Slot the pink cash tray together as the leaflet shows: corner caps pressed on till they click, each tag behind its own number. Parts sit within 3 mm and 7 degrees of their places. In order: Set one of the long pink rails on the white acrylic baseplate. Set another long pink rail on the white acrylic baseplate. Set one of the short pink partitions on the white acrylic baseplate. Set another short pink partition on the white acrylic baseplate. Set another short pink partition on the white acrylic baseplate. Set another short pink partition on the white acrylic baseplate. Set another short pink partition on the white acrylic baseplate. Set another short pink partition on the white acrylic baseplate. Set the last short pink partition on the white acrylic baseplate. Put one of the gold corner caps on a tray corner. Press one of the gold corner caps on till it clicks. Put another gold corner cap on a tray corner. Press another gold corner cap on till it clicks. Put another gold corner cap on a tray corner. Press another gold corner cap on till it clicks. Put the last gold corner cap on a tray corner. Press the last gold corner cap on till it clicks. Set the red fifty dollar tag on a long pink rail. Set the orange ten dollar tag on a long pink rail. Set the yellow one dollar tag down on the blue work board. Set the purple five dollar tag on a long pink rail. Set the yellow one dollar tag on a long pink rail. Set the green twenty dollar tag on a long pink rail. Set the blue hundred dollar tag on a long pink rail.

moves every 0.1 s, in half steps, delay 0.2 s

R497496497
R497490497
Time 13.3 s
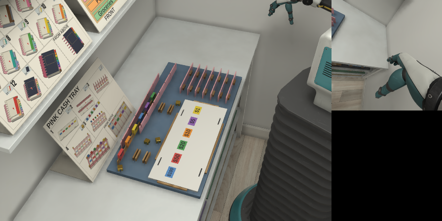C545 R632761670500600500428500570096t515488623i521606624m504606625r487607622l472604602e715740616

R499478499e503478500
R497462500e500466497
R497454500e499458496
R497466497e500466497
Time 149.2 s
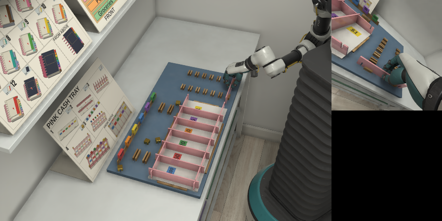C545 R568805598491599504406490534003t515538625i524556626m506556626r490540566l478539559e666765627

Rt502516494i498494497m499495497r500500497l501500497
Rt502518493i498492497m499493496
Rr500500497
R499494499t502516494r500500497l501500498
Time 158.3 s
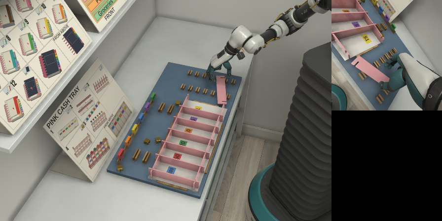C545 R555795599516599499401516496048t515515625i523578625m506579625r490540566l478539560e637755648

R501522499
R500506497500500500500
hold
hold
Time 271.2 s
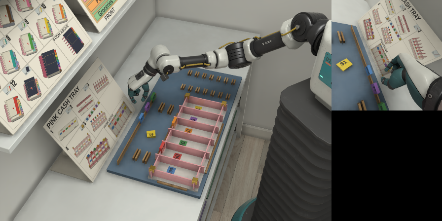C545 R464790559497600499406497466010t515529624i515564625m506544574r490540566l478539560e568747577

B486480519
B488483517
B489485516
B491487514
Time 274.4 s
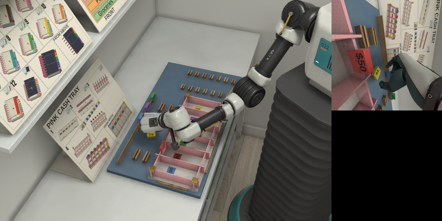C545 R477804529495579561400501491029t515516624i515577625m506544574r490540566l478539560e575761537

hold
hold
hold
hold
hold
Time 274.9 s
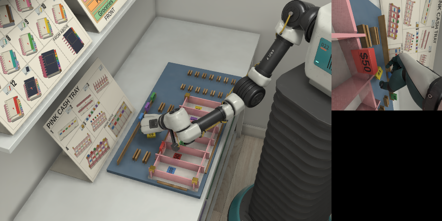C545 R478805529495579561400501491029t515516624i515577625m506544574r490540566l478539560e575761537

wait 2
R503500500501500501500
R503504503
R503508503
R501508501
R503506500
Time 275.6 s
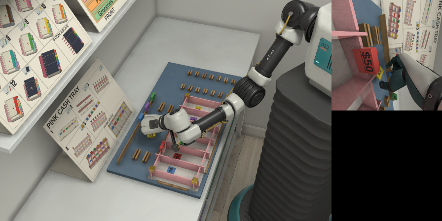C545 R478806529495579562400500491029t515516624i515577625m506544574r490540566l478539560e575762538

R503506500
R503508500
R503508500
R501506499
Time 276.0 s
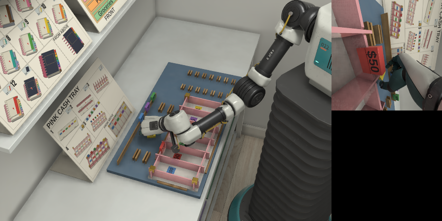C545 R478809529495579561400500491029t515516624i515577625m506544574r490540566l478539560e575762538

R501504499
hold
hold
hold
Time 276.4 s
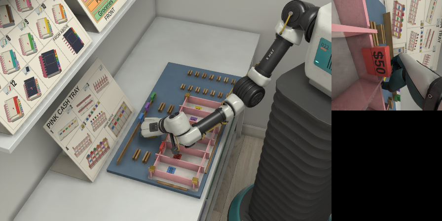C545 R477811529495579561400500491029t515516624i515577625m506544574r490540566l478539560e575761537

hold
R503498500t500505500i500495500
hold
Rt500505500i500495500
Rt500504500i500495500
Ri500495500
Rt500504500i500494500
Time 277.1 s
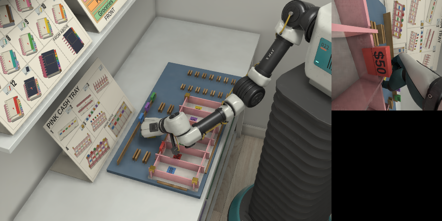C545 R477811529495579561400500491023t515521624i515574626m506544574r490540566l478539560e575761537

Rt500504500i500493500
Rt500501500i500496499
Rt501506499i501492498m500500499r500500499l501500499
Rt501510498i502488497m500500497r500500497l501500497
Rt501509498i501491498
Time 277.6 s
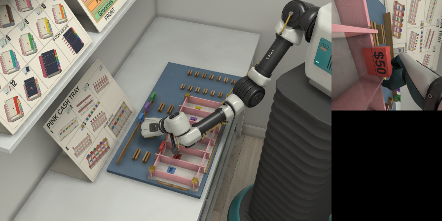C545 R477811529494579561400500491019t515523625i515571626m506544574r490540566l478539560e575761537

Rt501510498i501490498m500500497r500500497l501500497
Rt501508498i501491498m500500497r500500497
Rt501504499i501495499m500500497l500500498
Rm500500497r500500497l500500498
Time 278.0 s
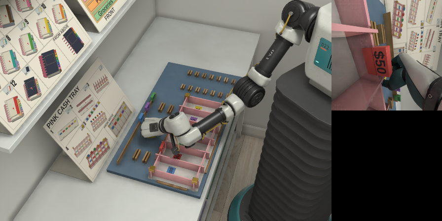C545 R477811529495579561400500491018t515524624i515570625m506544571r490540563l479539557e575761537

Rt501505499m500500497r500501498l500501498
Rt501507499i501494499
R503496500t501505499i501495499r500502499l500501499
R503490500
R503482500
R501476499
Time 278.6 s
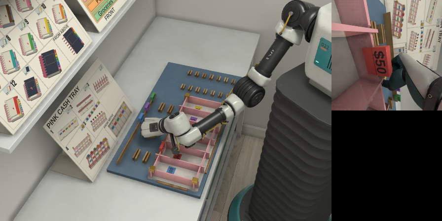C545 R477811529495579561400500491019t515523624i515570625m506544566r490541559l479540553e575761538

R501478499
R503486500
hold
hold
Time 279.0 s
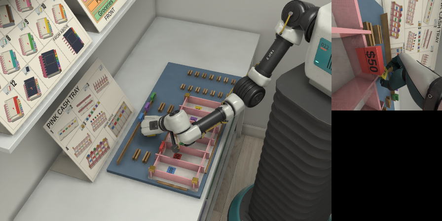C545 R477807529495579561400500491019t515523624i515570625m506544566r490542559l479540553e575762538

hold
R501476499
R501454499
R503430500499500501500
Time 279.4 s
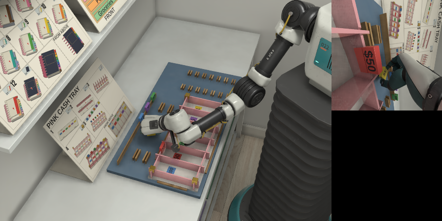C545 R478807530495579562400500491019t515523624i515570625m506544566r490542559l479540553e575762538

R503416500494500500500
R503418500484502498500
R503432503475504499500t500506499l500500501
R503456506469504499500
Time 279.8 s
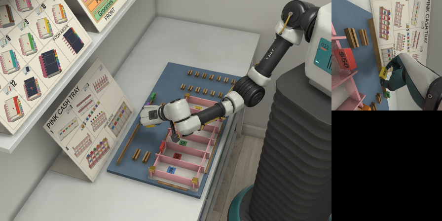C545 R477792529495581559400500491019t515523624i515570625m506544566r490542559l479540553e575762538

R503476506468504498500
R501488504468504498500t500505499
R501492504468506498500
R501494504466506499500
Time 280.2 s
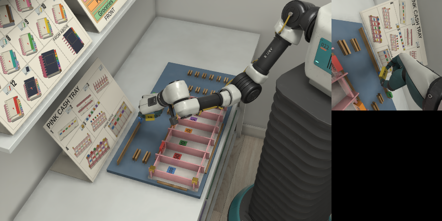C545 R477785530497592539400499494019t515523624i515570625m506544566r490542559l478540554e573762544

R503494503466504499500
R504496504468504498500
R503494506470504498500
R503496503477502499500
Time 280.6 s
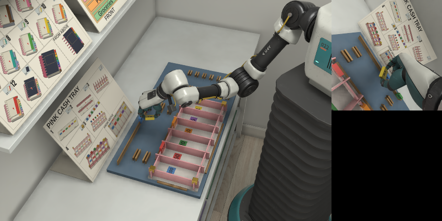C545 R477785530499599515400499498019t515523624i515570625m506544566r490542559l478540554e572762553

R501494501483502500500
R503496500
hold
hold
